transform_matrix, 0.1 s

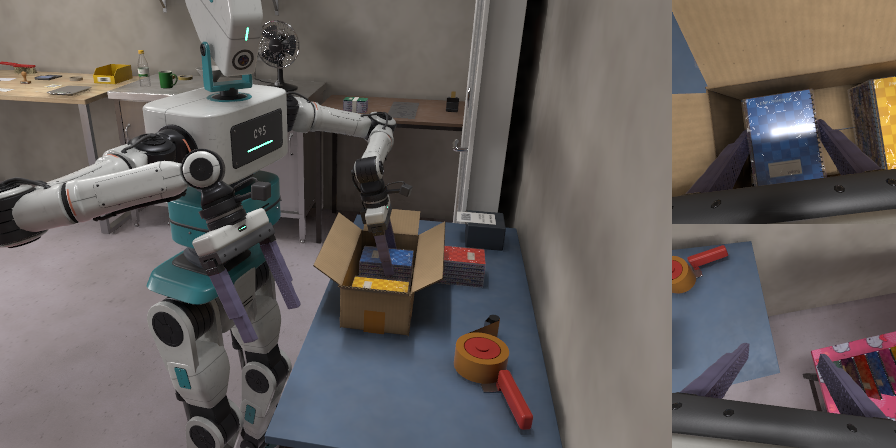R 430 -400 256, 47 -5 -88, -9 -100 1, 103. L 405 204 63, 25 7 -97, 28 -96 0, 95. Base. Camera 867 -1040 773, -41 81 -42, 89 45 1
right matrix: 0.879 -0.088 0.469 0.430 -0.074 -0.996 -0.048 -0.400 0.472 0.008 -0.882 0.256; gripper: 0.103
left matrix: 0.928 0.276 0.250 0.405 0.265 -0.961 0.075 0.204 0.261 -0.003 -0.965 0.063; gripper: 0.095
base: 0.000 0.000 0.000

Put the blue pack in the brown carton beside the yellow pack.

right matrix: 0.878 -0.088 0.470 0.430 -0.074 -0.996 -0.048 -0.400 0.472 0.008 -0.882 0.256
left matrix: 0.928 0.275 0.251 0.404 0.266 -0.961 0.073 0.205 0.262 -0.001 -0.965 0.063; gripper: 0.110
